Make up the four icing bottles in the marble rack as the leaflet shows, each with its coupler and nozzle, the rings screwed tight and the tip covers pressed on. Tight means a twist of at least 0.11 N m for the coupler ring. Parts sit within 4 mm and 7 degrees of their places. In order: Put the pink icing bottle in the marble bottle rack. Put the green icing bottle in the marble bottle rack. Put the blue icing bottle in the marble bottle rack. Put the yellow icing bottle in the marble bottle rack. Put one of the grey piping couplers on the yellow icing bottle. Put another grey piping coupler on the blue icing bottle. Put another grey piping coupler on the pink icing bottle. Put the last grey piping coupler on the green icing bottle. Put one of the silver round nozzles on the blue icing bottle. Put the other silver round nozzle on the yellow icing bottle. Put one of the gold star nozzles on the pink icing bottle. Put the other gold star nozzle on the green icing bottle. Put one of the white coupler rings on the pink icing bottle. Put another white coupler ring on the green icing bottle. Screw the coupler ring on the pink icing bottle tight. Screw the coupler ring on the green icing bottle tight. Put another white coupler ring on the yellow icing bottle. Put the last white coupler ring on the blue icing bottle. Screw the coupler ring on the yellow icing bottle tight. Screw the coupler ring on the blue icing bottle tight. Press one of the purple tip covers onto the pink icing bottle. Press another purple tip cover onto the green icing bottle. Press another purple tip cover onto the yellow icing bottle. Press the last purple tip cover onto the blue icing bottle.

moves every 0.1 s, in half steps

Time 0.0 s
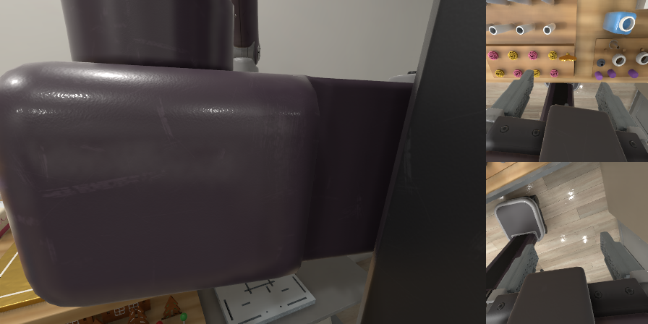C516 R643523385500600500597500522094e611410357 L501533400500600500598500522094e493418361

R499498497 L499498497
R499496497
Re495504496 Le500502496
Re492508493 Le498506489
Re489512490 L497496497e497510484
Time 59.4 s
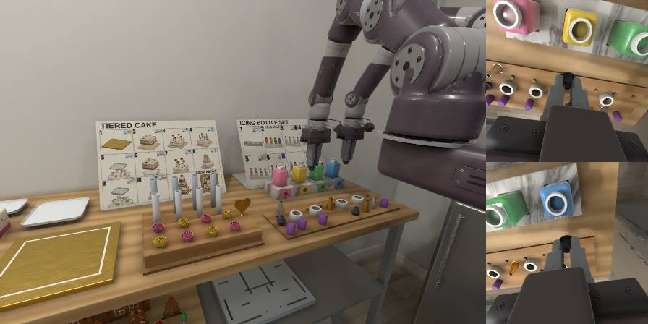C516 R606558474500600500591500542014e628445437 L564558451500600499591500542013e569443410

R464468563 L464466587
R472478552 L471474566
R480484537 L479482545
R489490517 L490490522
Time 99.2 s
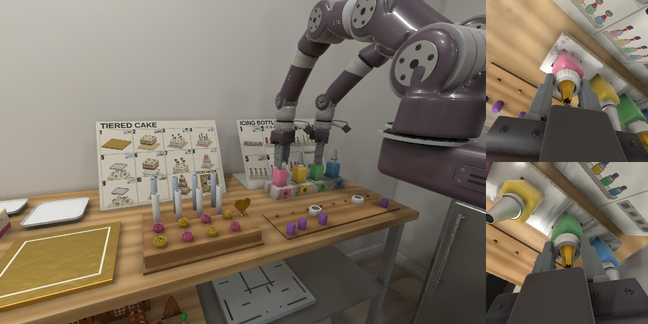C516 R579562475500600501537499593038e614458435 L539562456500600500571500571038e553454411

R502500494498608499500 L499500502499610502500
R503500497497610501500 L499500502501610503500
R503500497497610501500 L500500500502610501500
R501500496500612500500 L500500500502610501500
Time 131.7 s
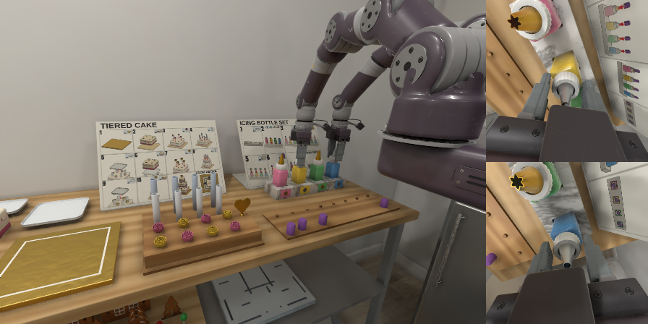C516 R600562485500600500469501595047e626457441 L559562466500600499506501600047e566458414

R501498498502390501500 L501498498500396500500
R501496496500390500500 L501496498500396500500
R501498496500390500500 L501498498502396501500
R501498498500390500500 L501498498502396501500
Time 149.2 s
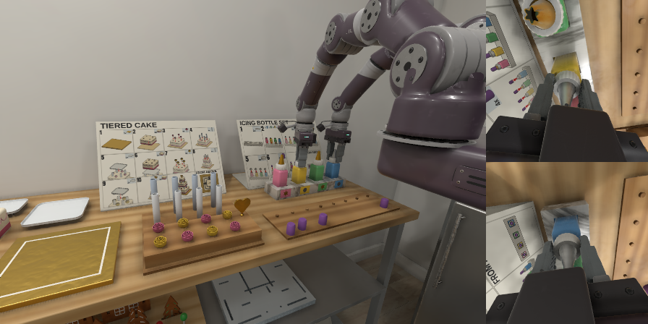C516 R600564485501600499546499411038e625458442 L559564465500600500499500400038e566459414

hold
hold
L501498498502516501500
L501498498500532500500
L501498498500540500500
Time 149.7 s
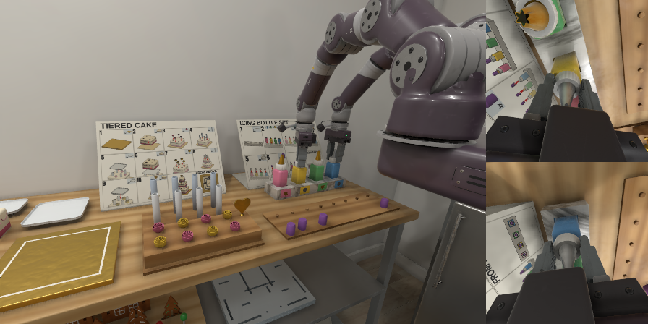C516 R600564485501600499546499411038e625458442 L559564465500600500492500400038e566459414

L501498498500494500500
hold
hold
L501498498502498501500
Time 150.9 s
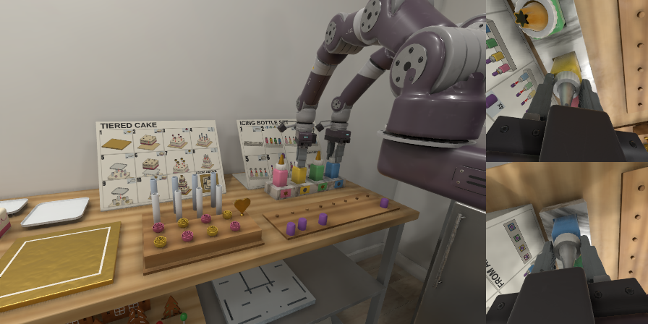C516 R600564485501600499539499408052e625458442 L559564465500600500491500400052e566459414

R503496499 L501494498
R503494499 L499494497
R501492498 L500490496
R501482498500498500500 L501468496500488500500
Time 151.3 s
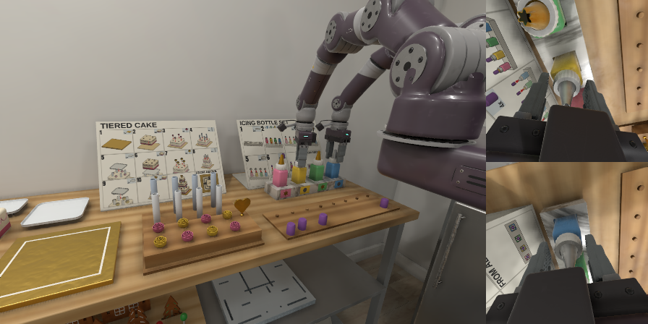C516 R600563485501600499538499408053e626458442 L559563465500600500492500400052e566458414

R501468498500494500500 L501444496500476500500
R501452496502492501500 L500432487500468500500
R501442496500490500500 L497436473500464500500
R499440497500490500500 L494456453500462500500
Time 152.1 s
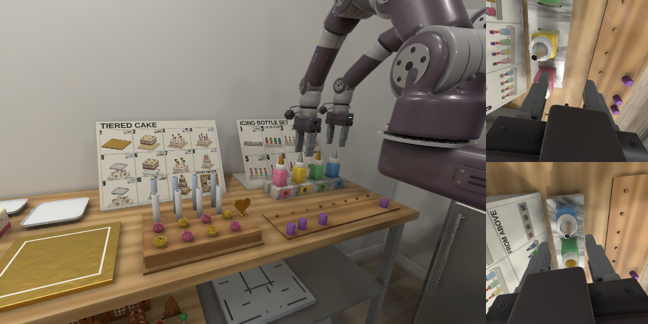C516 R598546484500600499552499414053e627447437 L557550449500600501540501408052e565441402

R463494480500478500500 L484524424500464500500
R462498477500476500500 L486522422500464500500
R462498477500476500500 L490520417497462501500
R463500480501478503500 L489516419497462501500
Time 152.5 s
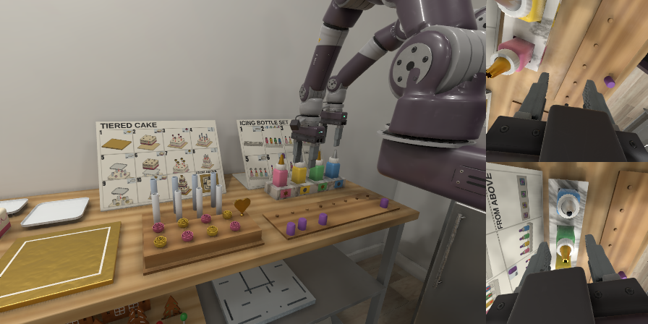C516 R591546480501600499564499423053e623447434 L554555435500600501561501421052e563438397

R465504480501478503500 L489514421500464500500
R465506480500476500500 L488516423500464500500
R466506481500478500500 L487518425498462499500
R473516486499484502500 L487518425498462499500
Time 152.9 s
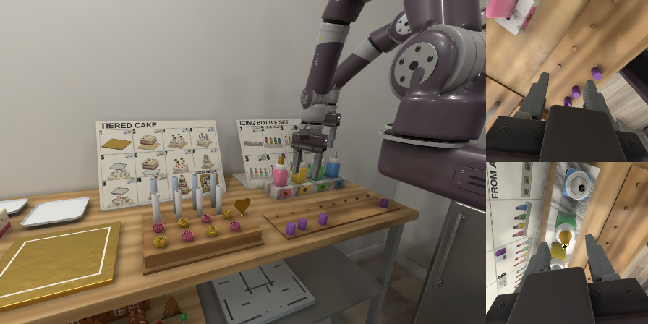C516 R582547476501600500577500436053e618449432 L551559417500600501582500443052e559437391

R486530493499490502500 L489518426497464501484
R496538494500490500500 L489520427499464502500
R500540496502492501500 L487526431499464502500
R501542496502492501500 L491540437500462500500
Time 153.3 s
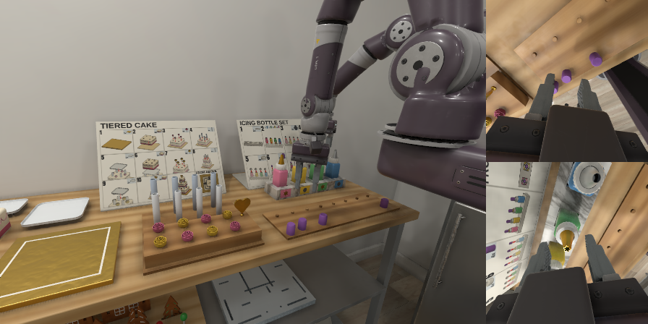C516 R580553475501600500581499442053e616454433 L548563403500600500593501464036e555438388

R503542497500492500500 L496552447498464499500
R503534499499494502500 L497554467498470499500
R503524499499496502500 L499544487499476502500
R503514499 L501524496
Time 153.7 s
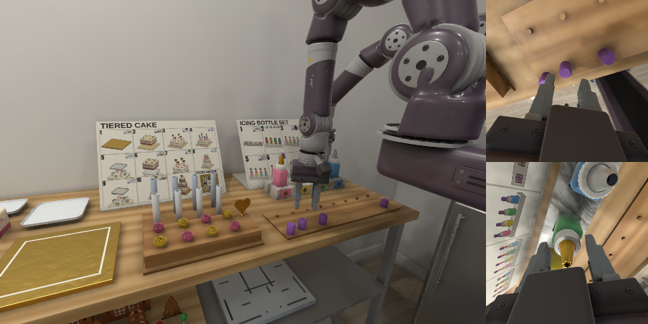C516 R580562474500600499584500446053e615459435 L547575394500600499600500490036e550448390

R503508499502498501460 L503506499502496501500
R501502498502500501460
R501500498500500500460 L501498496500500500500
R501500498500500500490 L501498498
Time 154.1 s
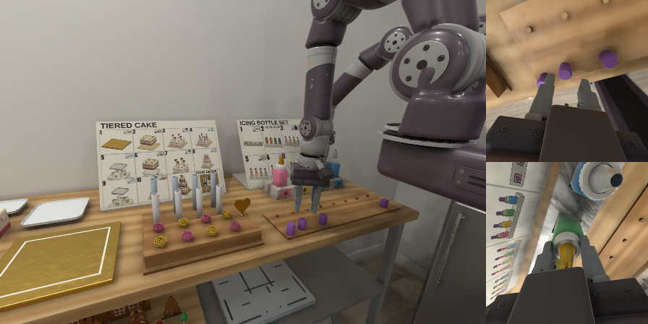C516 R580564474500600500585500447038e614460435 L547576394500600500600500492036e549449390

R503500499500500500490
R503500499500500500490
hold
R503500499500506500500
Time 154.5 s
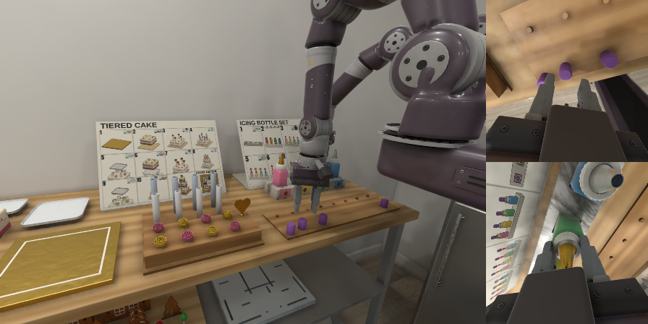C516 R580564475500600500584500446038e614460435 L547576394500600500600500492036e549449390

R503498499500514500500
R503498499500518500500
R503500499500516500500
R503500499500512500500
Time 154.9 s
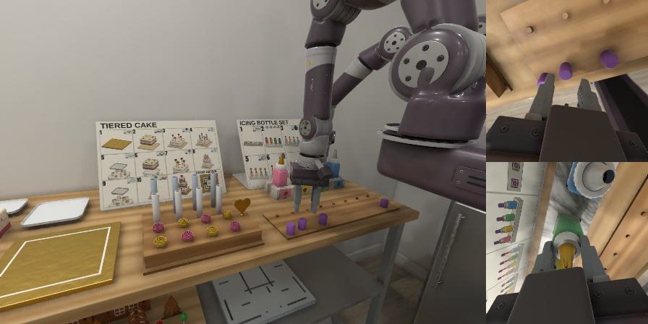C516 R579564475500600500579500439038e614460435 L547576394500600500600500492036e549449390

hold
R503500499500506500500
hold
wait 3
L504498501
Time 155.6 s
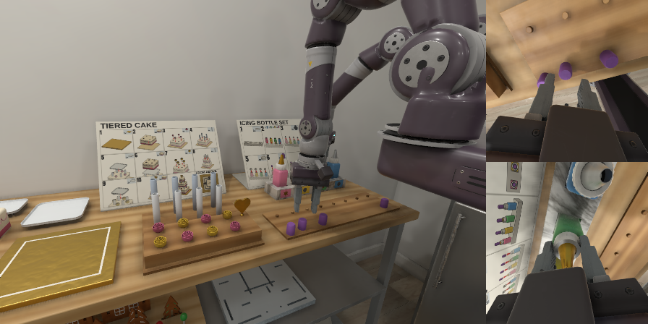C516 R579564475500600500579500438038e614461435 L547576394500600500600500492036e549449390

hold
hold
L501500498
hold
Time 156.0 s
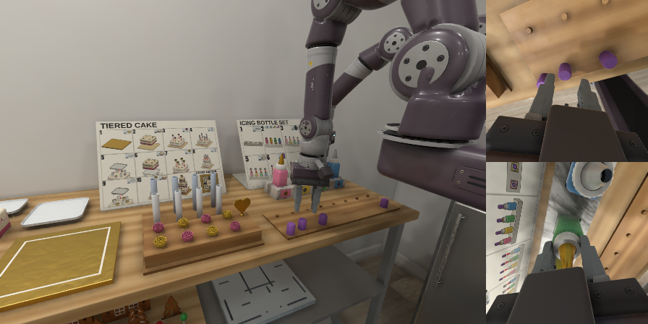C516 R579564475500600500579500438038e614461435 L547576395500600500600500492036e550449390

R503498499500504500514 L501510498
L499528497
R503496499 L497542497
R503494499 L499542497
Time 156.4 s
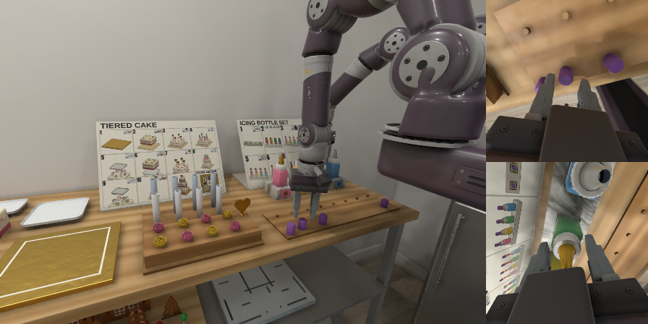C516 R580564475500600500578500437052e614461435 L546581394500600500600500492036e548454392

R503484499500498500500 L501534498
R503466499500490500500 L503520499
R501464498500490500500 L503508499
R501480498500494500500
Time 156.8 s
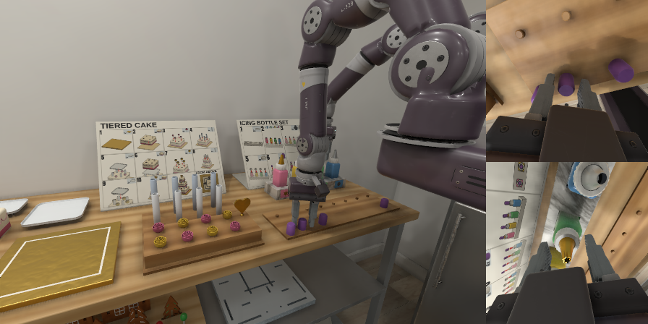C516 R580559475500600500580500440052e615457434 L546587394500600499600500492036e547459394

hold
hold
R503498499
hold
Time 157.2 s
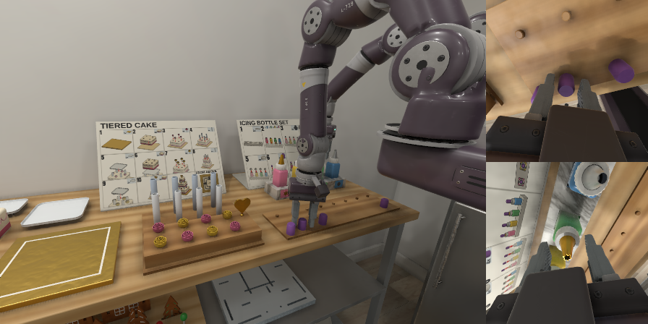C516 R579558475500600500581500442052e615457434 L546587394500600500600500492036e547460394

R503492497500498500500 L503498499500500500464
R502468494500488500500 L503500499
R507448488500478500500 L501502498
R521450478500476500500
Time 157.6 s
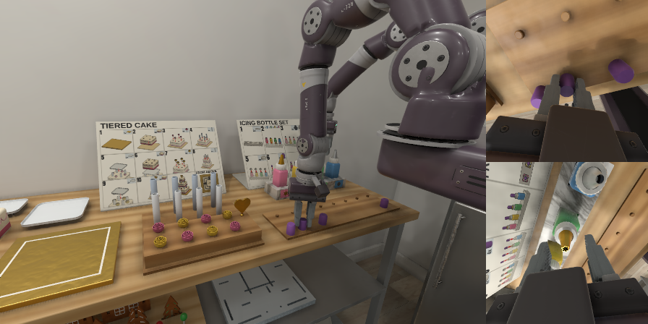C516 R580552474500600500586500448052e616452432 L546587394500600500600500492022e547460394

R537468469500478500500 Le477504545
R549490461500476500500
R557510455500472500500 L502496501
R560522452498470499500 L500478511500494500500
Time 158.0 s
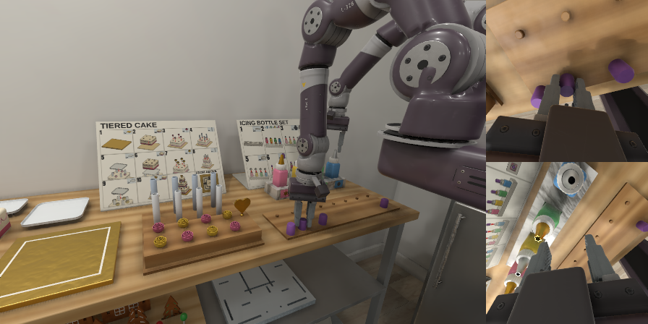C516 R588549467500600500593501462052e622443428 L546587394500600500600500492022e547460394

R562524448498470499500 L497458526500488500500
R562524448500472500500 L495442554500484500500
R559522449500472500500 L494438574500482500500
R551520455501476498500 L492444578500482500500
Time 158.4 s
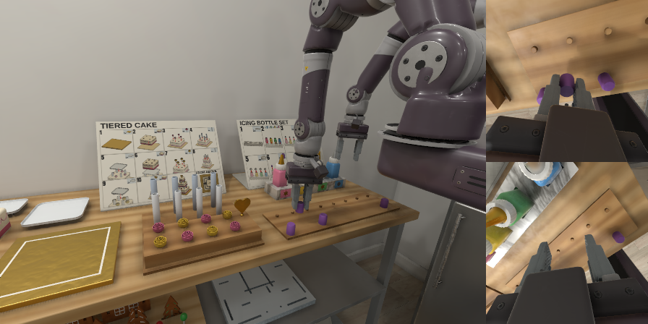C516 R602555456499600500599501486052e626440425 L545576405500600500600500502022e550450394

R542516460499478497500 L491452569500484500500
R540516461498480499500 L490454567500484500500
R546516457500476500500 L490446578500482500500
R552520453500472500500 L493438589500480500500
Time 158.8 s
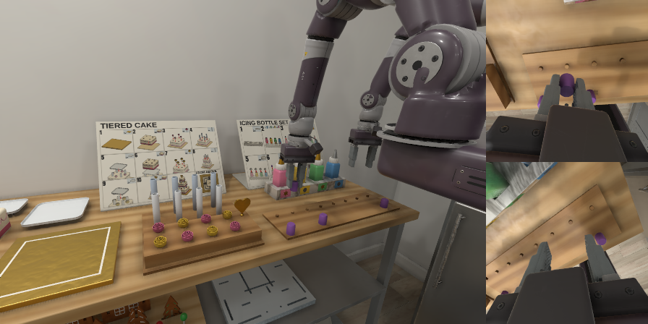C516 R611559448500600500600500502052e629439424 L543566420500600499599500515022e554444395

R555522450500472500500 L491432593500478500500
R557526451500472500484 L489434592500478500500
R554528452501472498500 L491438593502480501500
R548534456501472498500 L494444592502480501500
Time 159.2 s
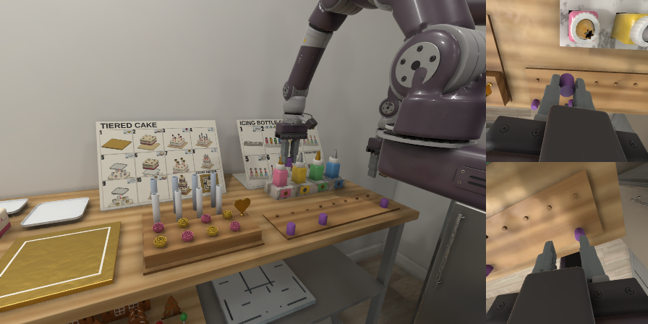C516 R621564439499600500598501521037e632440423 L541554438500600499596501529022e556441398

R539546465498472499500 L493450583500480500500
R526552476498476499500 L493464566500484500500
R514544484500482500500 L494486545502490501500
R506528489502490501500 L498506523502494501500
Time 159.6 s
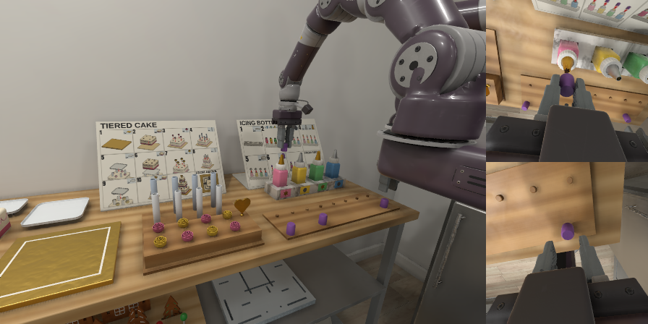C516 R628574432500600499592500539036e631448427 L540545454500600499591501541022e556444403

R503512493500494500500
R501500496500498500500
Re524504464 Le493484514
Re525506462 Le492476522
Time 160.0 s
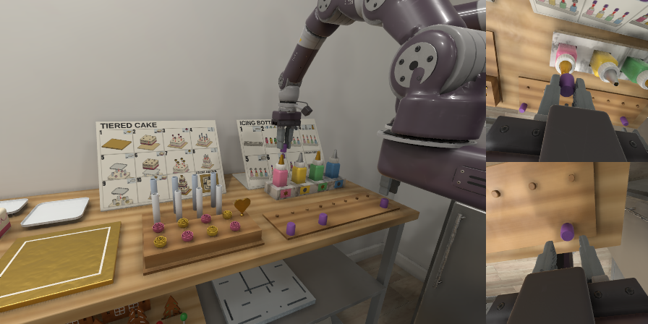C516 R628576432500600500591500542036e631449427 L539546456499600499591501542022e556444405

Re521506467 Le494484517
R501500498e519506473 Le498496506
Re519506473
hold
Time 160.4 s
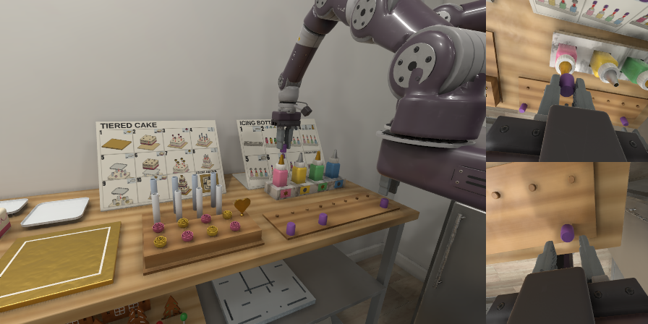C516 R628577432500600500591500542036e634450423 L539546456500600499591501542022e556442407

hold
hold
hold
R500500500 L498500499
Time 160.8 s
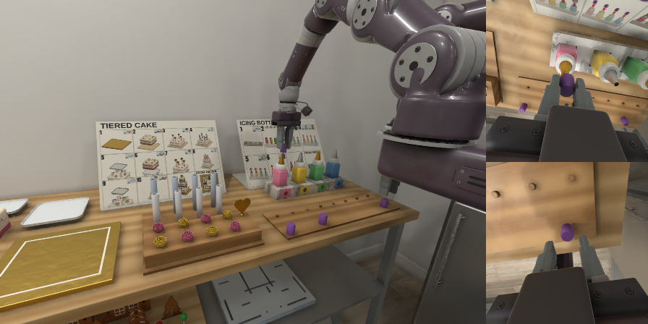C516 R628577432500600500591500542036e634450423 L539546456499600499591501542022e556442407

R500500500
hold
hold
L500516496
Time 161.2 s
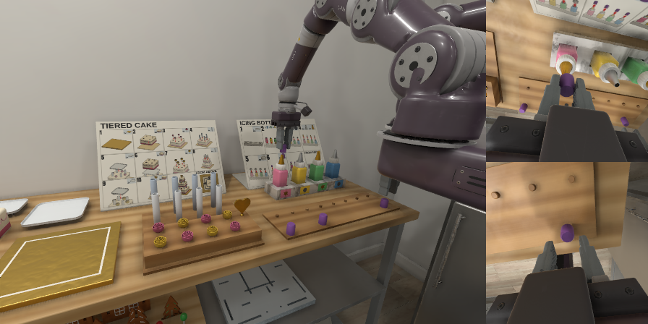C516 R628577432500600500591500542036e634450423 L539546456499600499591501542022e555442407

L500534496501500498500
L499538497
L498528499
L500520500
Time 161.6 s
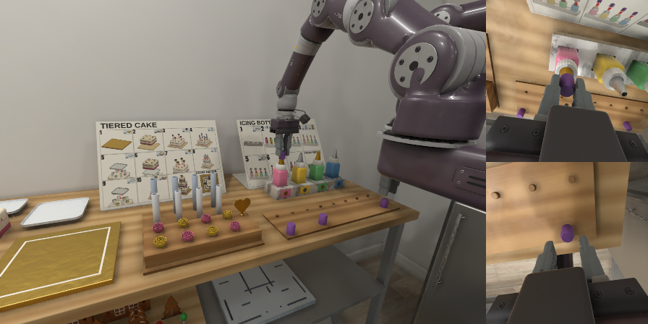C516 R628577432500600500591500542036e634450423 L539553456500600499591500542022e554446409

L501516498
hold
hold
hold
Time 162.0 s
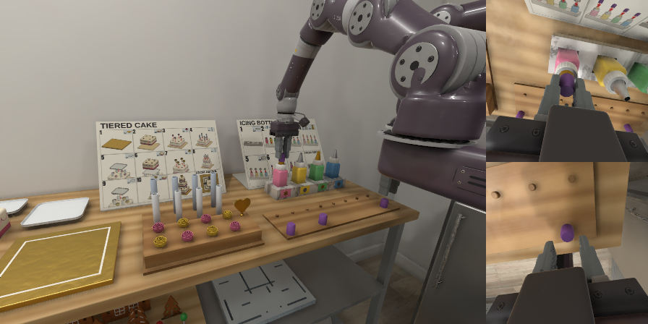C516 R628577432500600500591500542036e634450423 L539555456500600500591500542022e554448410

R502520501 L501502496500500500514
R502542501e486540527 L501500496
R503548499e482546532 L501496496
R501538498e485538524 L501488498
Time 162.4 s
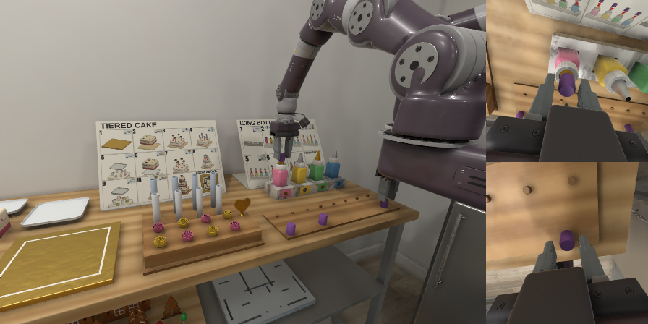C516 R628584432500600500591500542036e631457428 L539555456500600500591500542036e554447410

R501524496e490524511 L502480494
R501510496502500501464e497512503 L503474491
R501502498e500506500 L502474484
R501500498500500500500 L500482472
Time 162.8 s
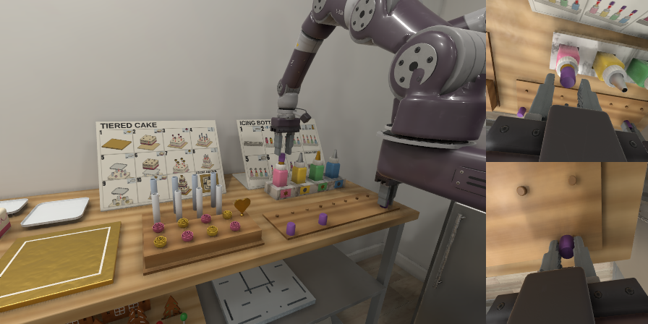C516 R628587432500600500591500542022e630460429 L539551454500600500591500542036e554444407

R500500500 L498496461
L497510450
L499520440
R500498500 L498522435
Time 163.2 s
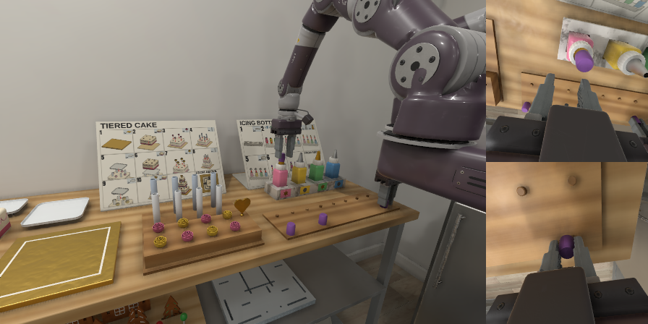C516 R628587432500600500591500542023e630460429 L538552446500600500591500542036e553440404

R494482504 L499522434
R486464510e493466502 L497520433e495498492
R468454524e482458508 L495520432e487494484
R451450541e478458507 L496520430e484498486
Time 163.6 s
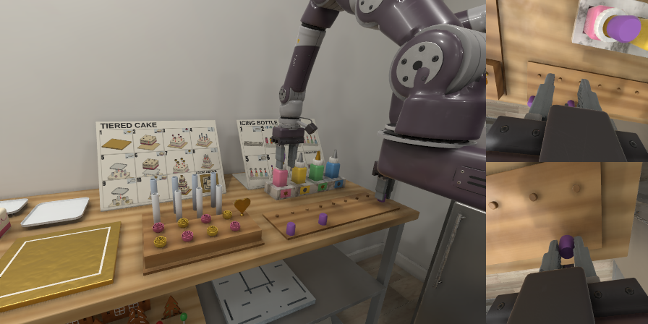C516 R626582434500600500591500542023e629454429 L538557432500600500591500542036e551438400

R440448552 L497522433e483498489
R439446556 L500524436
R435446559 L501526434
R438448558 L500524436
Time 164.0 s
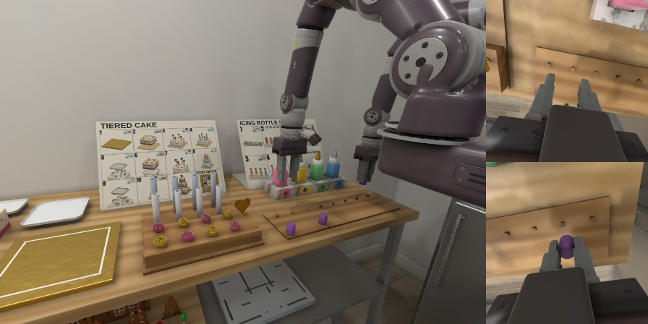C516 R612570447500600500591500542023e626447429 L537563417500600500591500542036e547439398

R435446559 L502522432
R433444558 L500520430
R434442557 L500522432
R434442557 L500524432
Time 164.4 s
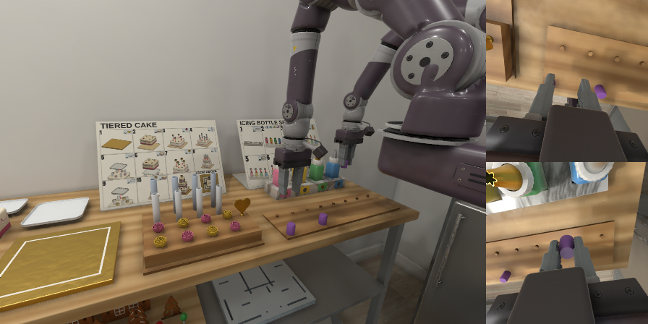C516 R598559459500600500591500542023e623444429 L537568403500600500591500542036e542441395

R434442557 L501524434
R435442555 L501524439
R443448549 L502524448
R453462540 L503524458
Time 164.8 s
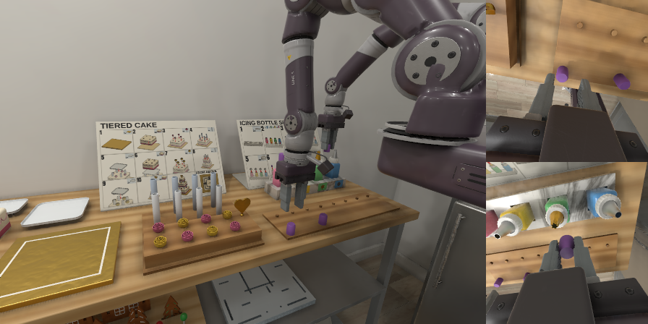C516 R584547471501600500591500542022e619445430 L537573390501600500591499542036e535446393

R469484525 L501522475
R485506512 L500516489
L502508494
L501502496
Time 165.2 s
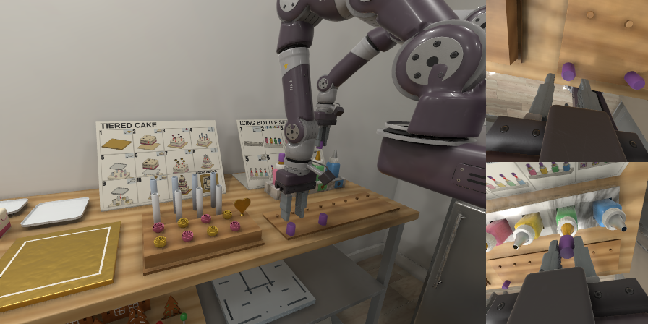C516 R579546475500600500591500542022e617449432 L536577387500600500591500542036e532450392

hold
L503498499
R503500499
hold
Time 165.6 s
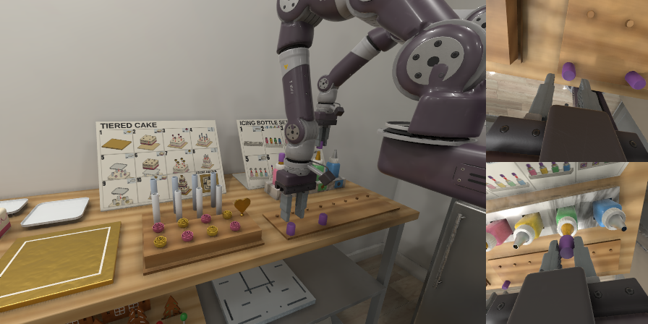C516 R579546475500600500591500542022e617449432 L536577387500600500591500542036e531450392

hold
R505498498 L504498500
hold
hold
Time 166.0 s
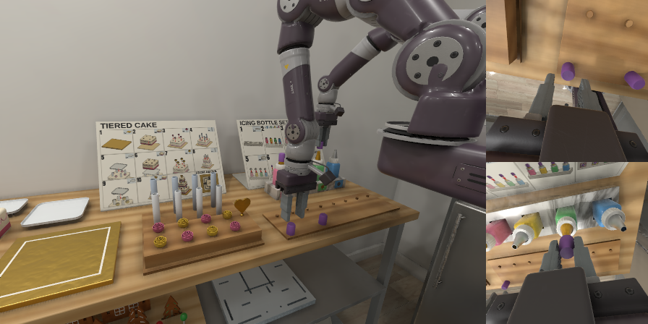C516 R580546475500600500591500542022e617448432 L537577387500600500591500542036e532450392

hold
R503520499
R503540499
R501542498
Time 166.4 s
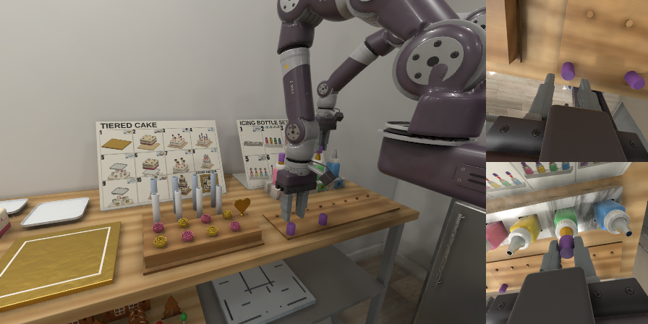C516 R580552475500600500591500542022e616451433 L537577387500600500591500542036e532450392

R499532497
R501526498
R503518499
R503512499
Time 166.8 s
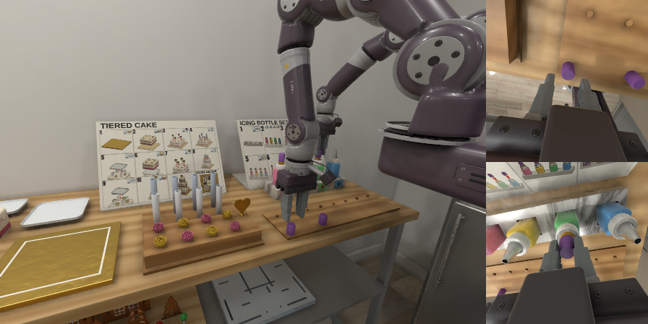C516 R579555475500600500591500542022e615454434 L537577387500600500591500542036e532450393

hold
hold
R503510499500500500515 L501518503
R503508499500500500514 L502538505
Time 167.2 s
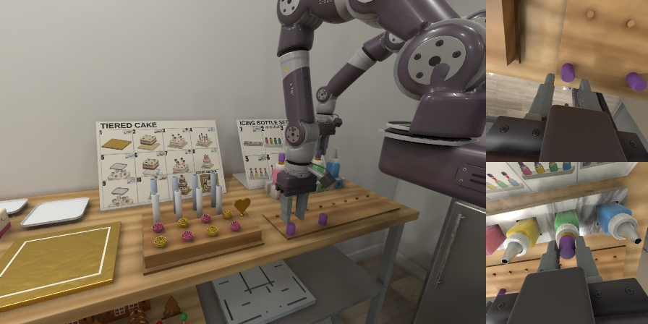C516 R579556474500600500591500542038e615455434 L537580387500600500591500542036e531452393

R503504499 L503544503
R503490499 L502536501
R503472497 L503522499
R504458495 L505510498502500501464
